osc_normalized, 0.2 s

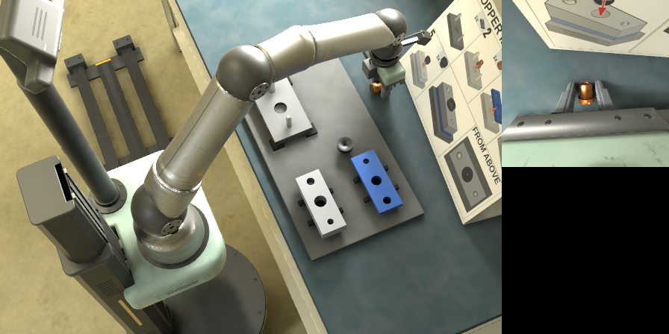R 605 107 16, 0 0 -100, 2 -100 0, 33. Camera 103 -689 1561, 9 43 -90, 92 -38 -9

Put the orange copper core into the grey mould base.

[-0.001, 0.000, 0.000, 0.000, 0.000, 0.000, 0.84]
